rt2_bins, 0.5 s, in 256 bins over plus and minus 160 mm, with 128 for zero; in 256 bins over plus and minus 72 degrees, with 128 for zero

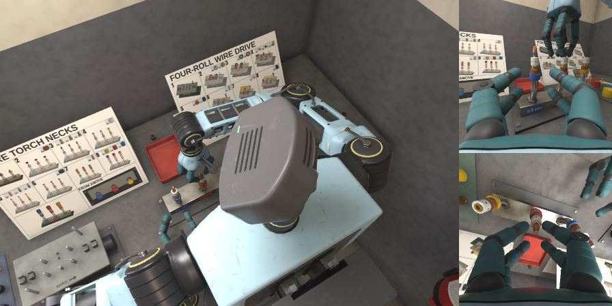R 372 39 176, 0 0 -100, -30 95 0, 18, tips 18 -17 131, 19 17 131, -19 17 131, -19 -17 131. L 290 151 120, 90 -38 22, -39 -92 0, 42, tips 19 29 131, 19 -30 132, -19 -29 131, -19 29 131. Base. Camera -88 165 1079, 45 -23 -86, -49 -87 -2

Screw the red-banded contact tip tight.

0 123 137 128 128 128 194 213 128 128 128 128 128 128 128 128 128 128 128 128 128 128 128 128 128 128 159 128 128 128 128 128 128 128 128 128 128 128 128 128 128 128
